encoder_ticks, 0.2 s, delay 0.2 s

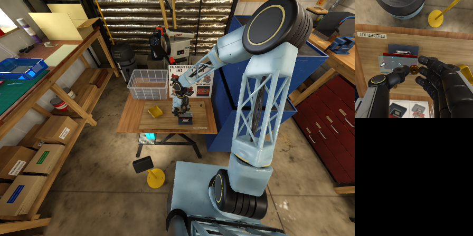R joints 5 37 38 116 -37 39 -40, 586 249 131, 0 0 -100, -12 99 0, 20, tips 0 -22 176, 30 18 177, 0 22 178, -30 16 177. Torso joints 480. Camera 11 211 870, 57 6 -82, 11 -99 0
2102,2474,2479,3366,1631,2493,1593,20,0,-22,176,30,18,177,0,22,178,-30,16,177,480

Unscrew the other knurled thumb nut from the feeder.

2189,2529,2599,3367,1514,2544,1164,5,0,-14,174,30,17,177,0,14,176,-30,15,177,480
